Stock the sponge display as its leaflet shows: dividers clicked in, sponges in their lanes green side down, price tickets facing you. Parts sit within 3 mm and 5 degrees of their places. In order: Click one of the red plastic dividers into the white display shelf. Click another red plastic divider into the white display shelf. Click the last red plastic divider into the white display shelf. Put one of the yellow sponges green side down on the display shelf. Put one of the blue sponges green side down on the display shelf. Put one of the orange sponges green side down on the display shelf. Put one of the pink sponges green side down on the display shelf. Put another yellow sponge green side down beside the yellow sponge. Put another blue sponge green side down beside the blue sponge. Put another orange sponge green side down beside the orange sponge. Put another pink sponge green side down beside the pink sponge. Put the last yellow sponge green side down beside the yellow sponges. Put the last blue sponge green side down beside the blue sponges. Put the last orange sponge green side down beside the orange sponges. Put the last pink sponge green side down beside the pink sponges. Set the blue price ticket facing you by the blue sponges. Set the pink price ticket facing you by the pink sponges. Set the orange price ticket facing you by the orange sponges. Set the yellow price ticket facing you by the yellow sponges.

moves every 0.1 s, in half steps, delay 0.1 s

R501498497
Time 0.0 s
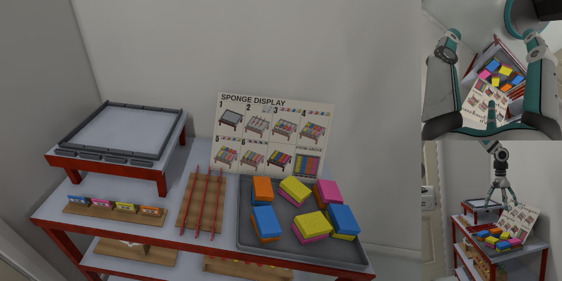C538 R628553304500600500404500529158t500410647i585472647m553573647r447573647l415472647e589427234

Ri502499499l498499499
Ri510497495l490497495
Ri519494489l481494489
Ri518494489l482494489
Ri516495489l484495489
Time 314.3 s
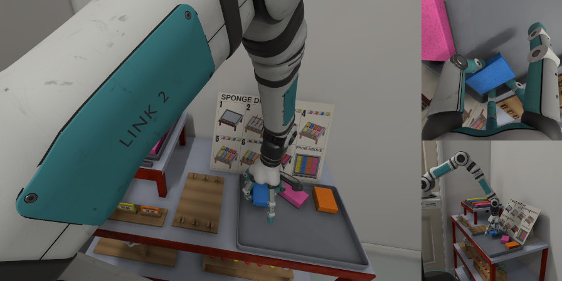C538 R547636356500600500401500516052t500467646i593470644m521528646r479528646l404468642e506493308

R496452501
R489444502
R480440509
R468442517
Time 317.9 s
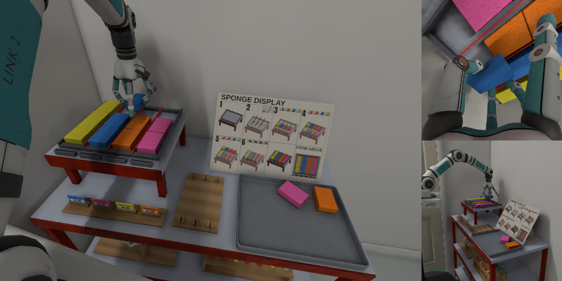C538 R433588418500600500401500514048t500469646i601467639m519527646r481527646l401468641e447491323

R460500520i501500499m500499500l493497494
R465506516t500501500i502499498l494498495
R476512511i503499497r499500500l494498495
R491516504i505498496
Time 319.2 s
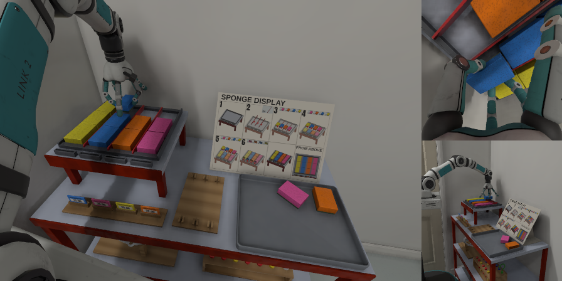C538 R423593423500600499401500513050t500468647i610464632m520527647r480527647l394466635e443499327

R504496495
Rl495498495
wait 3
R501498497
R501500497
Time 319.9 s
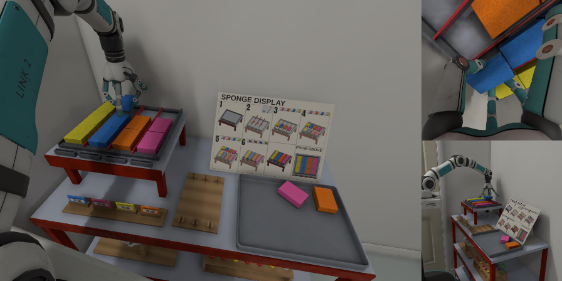C538 R423593422500600499401500513050t500468647i611464631m520527647r480527647l393465635e443499327

R501504497
R502508499
R502512496
R502516496
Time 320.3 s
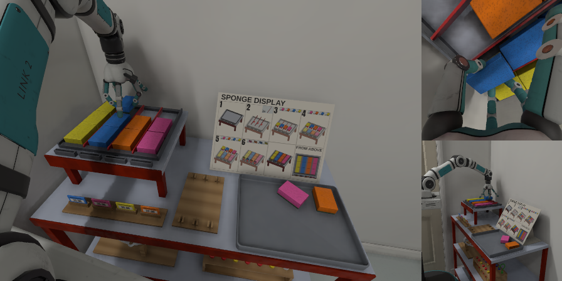C538 R423595422500600499401500513050t500468647i611464631m520527647r480527647l393465635e443500328

R501516497
R502512499
R502510499
R502506496
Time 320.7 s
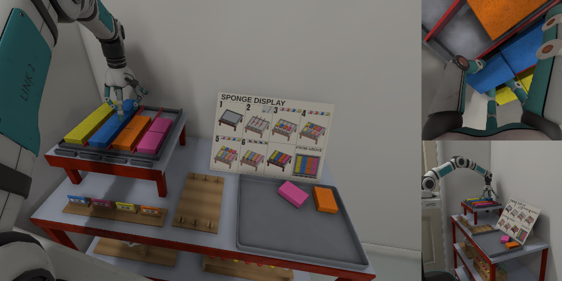C538 R423599423500600499401500513050t500468647i611464631m520527647r480527647l393465635e443501328

R502504496
hold
hold
hold
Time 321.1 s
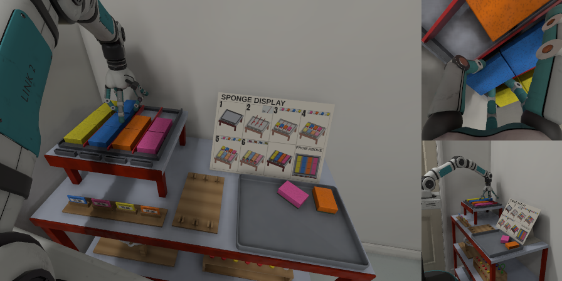C538 R423600422500600500401500513050t500468647i611464631m520527647r480527646l393465635e443501329

R501498497t500500499m499500500l497499498
Rt500499500m499500500l499500500
Rm500501500r500501500
Rm501501500r499501500
Rt500499500m502501500r499502500
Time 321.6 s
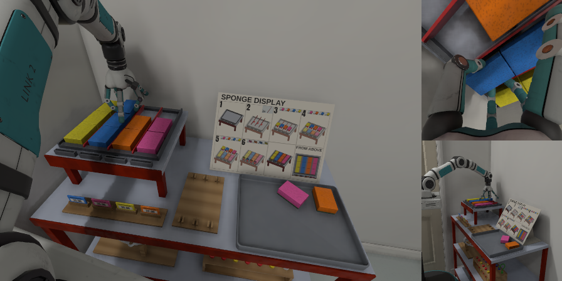C538 R423600422500600499401500513051t500467647i611464631m519528647r480528646l393465634e443502329

Rt500498500m502501500
Rt500494500m504504500r497504500
Rt500491500i501500499m505506500r495506500l496499497
Rt500491500i502499499m505507500r495507500l495498496
Rm503504500r497504500
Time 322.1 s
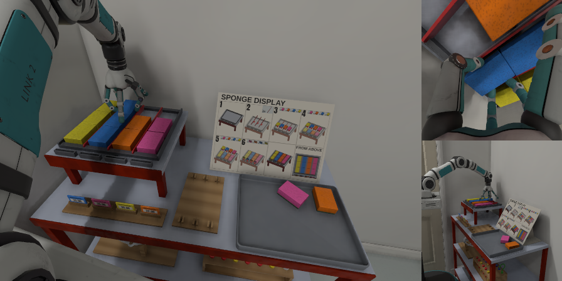C538 R423600422500600499401500513064t500460647i611464631m524533647r476533647l392465634e443502329

Rt500498499l496499496
Rl497499497
Ri501500499l496499496
hold
Ri502499498
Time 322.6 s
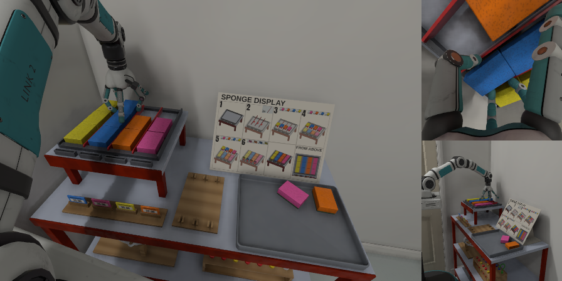C538 R423600422500600499401500513071t500456646i611464631m526535647r474536647l390464632e443502329

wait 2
Rt500503500i501500499m497497500r502497500l497499497
Rt500504500m497495500r503496500
Rt500504500m497495500
Rt500504500m497496500r503496500
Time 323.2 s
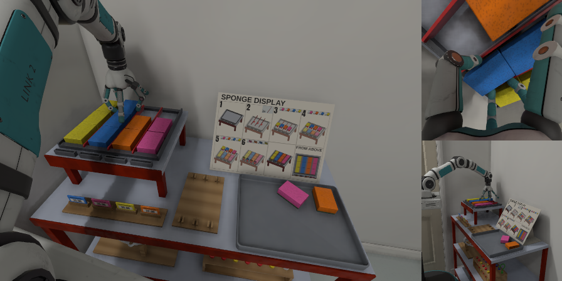C538 R423600422500600499401500513066t500459646i612464630m524533647r475534647l390464632e443502329

Rt500500501m499499500r500499500
Rt500503499i501500499m497497499r502497499l498499498
Rt500506498i497501502m496495498r503496498l502500502
Ri494502505l505502504
Rt500507498i493502505m496494498r504495499l507502506
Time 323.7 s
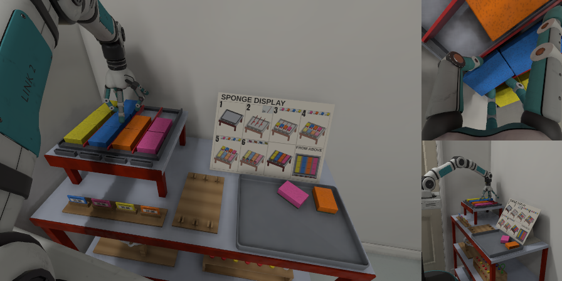C538 R423600422500600499401500513060t500461646i608465634m522531647r477531646l391464633e443502329

Ri495501503l506502505
Ri498501502l503501502
R501496494l502501502
R501498494496500501500
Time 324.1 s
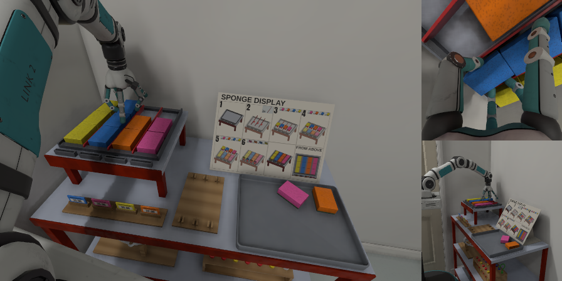C538 R423600422500600499401500513057t500463646i599468641m521529646r478530646l399467639e443502329

R502498496494500502500t500506499i500500499m497495499r503496499l502501501
R502500499494500502500
Ri498500501
Rt500506498i494502504m497495498r503496498l497499498
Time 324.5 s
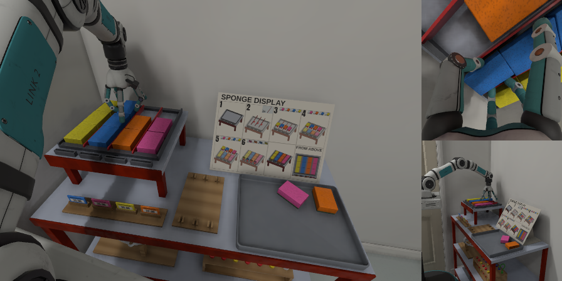C538 R423600422499600495401500513055t500464646i599468640m521528646r479529646l404469643e443504330

hold
Rt500505499i496501502m498495499r502497499l495498496
Rt500504499i500500499m498496499l495498496
R502498496t500505499
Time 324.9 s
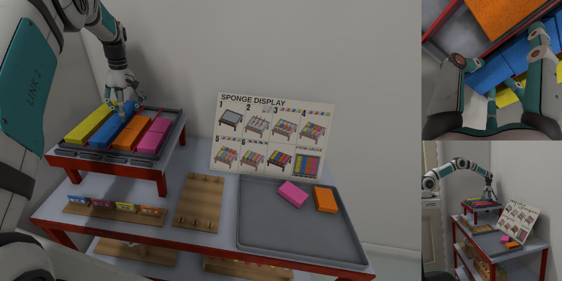C538 R423600422499600495401500513053t500465646i594469643m520527646r480528646l403469642e443504330

R502498496497500499500t500503499i499500500m498497499r501498500l494498496
R501498497496500501500t500502499i502499499m499498499r500499500l493498495
Rt500501500i501500500m500499500l497499498
Rt500499500i500501500m501500500r500500499l503501502
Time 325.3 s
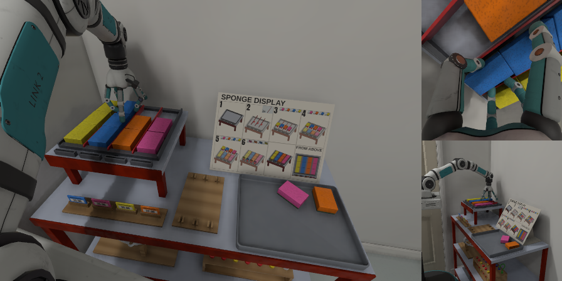C538 R423600422499600493401500513052t500465646i595469642m520527646r479528646l400468640e443506331

Ri499501501r500501500
Rt500499500m501501500
Rt500499500m501501500r499501500
Rt500498500i501499499m501502500r499502500l498499499
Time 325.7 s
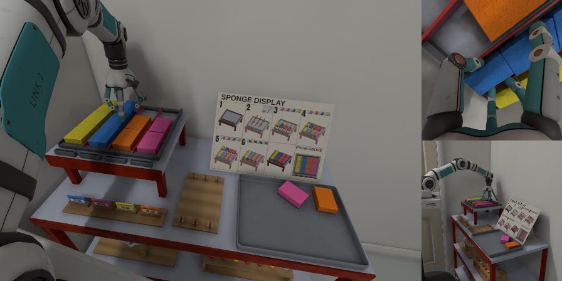C538 R423600422499600493401500513055t500464646i595470643m521528646r479528646l404469643e443506331

Rt500495500i503499498m503505500r497505500l496499497
Rt500493500i510496493m504506500r496505500l493498495
Rt500492500i513496491l492497494
Ri512496491r497504501l490497493
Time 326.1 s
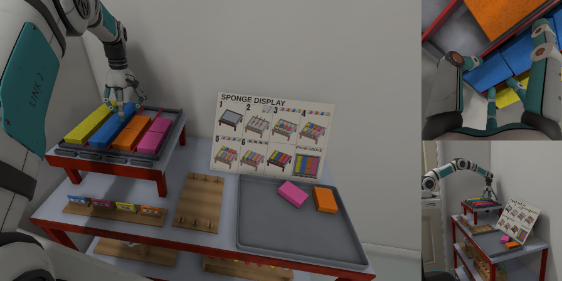C538 R423600422499600493401500513066t500457646i603467637m525533646r477532646l399467639e443506331

Rt500499500i509497493l491497493
Rt500501500r497504501l493498494
Ri503499497
Rr497505501l496499496
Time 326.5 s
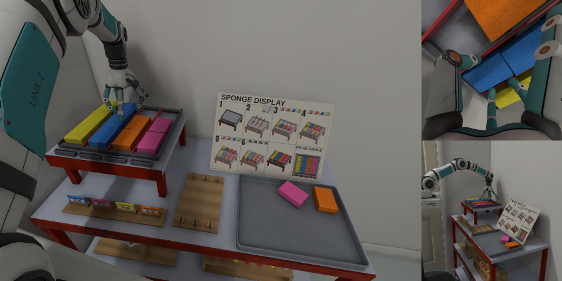C538 R423600422499600493401500513068t500456646i612464630m525534646r476533646l391465633e443506331

Ri501500499r497505502
Ri504499496
Ri504499496r496506502
Ri504498496
R499498498504500499500i502499498
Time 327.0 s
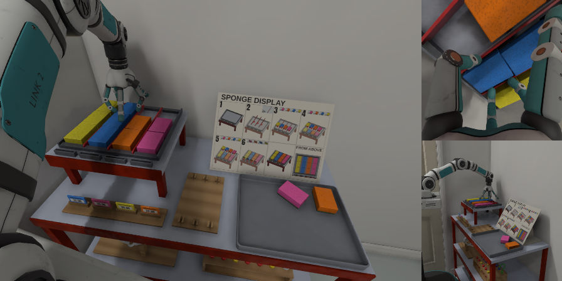C538 R423600422499600493401500513068t500456646i611464631m525534646r476533646l391465633e443506331

R498498501509500499500t500502501m499499500r499501501
R497496502509500499500t500502500m498498500r501499500
R498498501506500498500t500505499i498500501m496496499r504495499l499500499
R498498501t500506498i495502504m496495498r504494498l503501503
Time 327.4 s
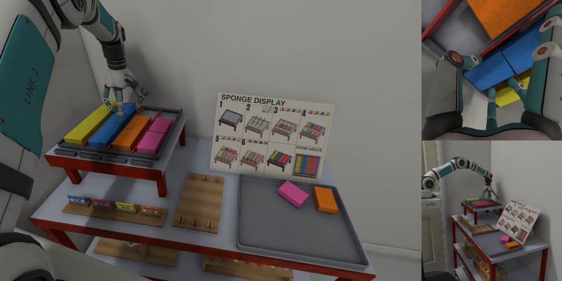C538 R422600423500600499401500513065t500459646i610464632m524533646r476532646l391465633e443503329

R499498498503500501500t500500501i503499497m500501500r499501500l498499498
R499496498t500499501i504499496
R499496498i505498496m502502501l495498495
Rl496499496
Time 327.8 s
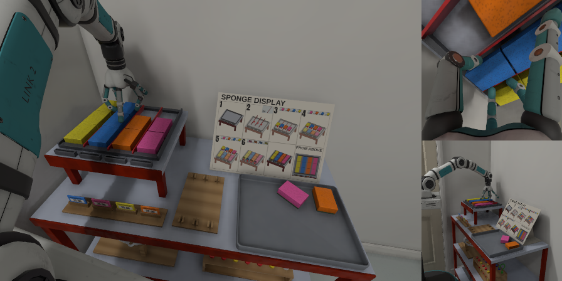C538 R422600423500600500401500513065t500459647i608465634m524533646r476533646l390464632e442503329

Ri504499496
Ri504499496
hold
hold
